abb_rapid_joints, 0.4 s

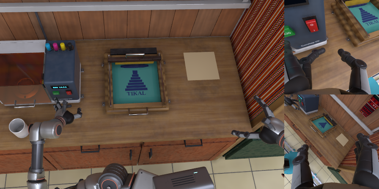R joints 106 44 -32 126 108 -93 104, 419 -136 571, 49 65 -58, 87 -30 40, 126, tips 0 -75 145, 23 74 147, 0 74 147, -23 74 147. L joints 132 138 -110 118 -96 65 -111, 359 603 136, 76 0 -65, 0 -100 0, 34, tips 0 26 145, 23 -102 129, 0 -25 147, -23 -100 131. Torso joints 680. Base. Camera -94 160 1561, 42 9 -90, 34 -94 6
T_ROB_R: MoveAbsJ [105.8,43.5,-31.8,125.6,108.1,-92.8,103.5], vmax, fine, tool0;
T_ROB_R: g_MoveTo 126.1;
T_ROB_R: Set_thumb [0.0,-75.3,145.1];
T_ROB_R: Set_index [23.0,73.6,146.7];
T_ROB_R: Set_middle [0.0,73.6,146.7];
T_ROB_R: Set_ring [-23.0,73.6,146.7];
T_ROB_L: MoveAbsJ [131.8,138.4,-109.7,117.5,-96.4,65.3,-110.5], vmax, fine, tool0;
T_ROB_L: g_MoveTo 33.6;
T_ROB_L: Set_thumb [0.0,26.5,145.0];
T_ROB_L: Set_index [23.0,-102.2,129.3];
T_ROB_L: Set_middle [0.0,-24.8,146.7];
T_ROB_L: Set_ring [-23.0,-100.2,131.3];
Set_torso [679.6];
Set_base [0.0,0.0,0.0];

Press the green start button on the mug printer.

T_ROB_L: MoveAbsJ [131.8,138.1,-110.0,117.4,-96.7,64.8,-110.2], vmax, fine, tool0;
T_ROB_L: g_MoveTo 34.0;
T_ROB_L: Set_thumb [0.0,27.2,144.6];
T_ROB_L: Set_index [23.0,-102.1,129.4];
T_ROB_L: Set_middle [0.0,-25.3,146.6];
T_ROB_L: Set_ring [-23.0,-104.1,127.4];
Set_base [0.0,0.1,0.0];
